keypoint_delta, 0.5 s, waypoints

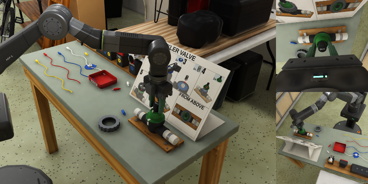R 72 647 883, 0 100 0, 63 0 -78, 41. Camera 770, 0 55 84, 100 0 0

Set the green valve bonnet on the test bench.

R500500500525501470476501531
